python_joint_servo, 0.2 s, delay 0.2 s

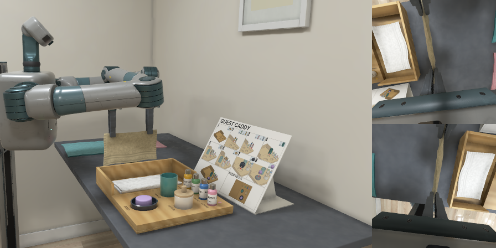R joints 96 9 -79 127 -78 96 -79, 366 36 984, 0 0 -100, 31 -95 0, 5. L joints 94 29 -81 112 97 -99 -78, 532 91 985, 0 1 -100, -31 95 1, 4. Torso joints 638. Base. Camera 409 -1533 1324, 18 97 -18, 98 -17 3
right.servo_j([1.672, 0.153, -1.378, 2.210, -1.370, 1.676, -1.378])
right.gripper.move(0.005)
left.servo_j([1.648, 0.498, -1.409, 1.949, 1.701, -1.735, -1.360])
left.gripper.move(0.004)
torso.move(0.638)
base.move(0.000, 0.000, 0.000)

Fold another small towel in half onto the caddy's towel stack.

right.servo_j([1.672, 0.166, -1.372, 2.245, -1.359, 1.674, -1.356])
right.gripper.move(0.000)
left.servo_j([1.648, 0.481, -1.407, 1.963, 1.708, -1.732, -1.329])
left.gripper.move(0.000)
